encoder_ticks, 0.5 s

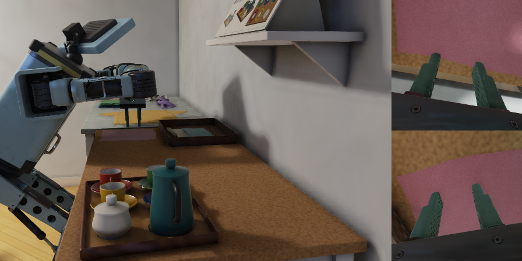R joints 130 12 -88 113 -85 91 13, 386 13 68, 1 0 -100, -100 3 -1, 40. L joints 129 54 -86 133 96 -93 -12, 390 206 68, 1 0 -100, -100 3 -1, 43. Torso joints 284. Base. Camera 336 -1682 378, 19 96 -20, 98 -19 0
3523,2188,1047,3337,1085,3084,2191,40,3510,2660,1065,3563,3138,988,1911,43,284,0,0,2048

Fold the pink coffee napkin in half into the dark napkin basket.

3512,2173,1038,3373,1073,3073,2242,40,3495,2685,1063,3614,3130,997,1935,40,284,0,0,2048
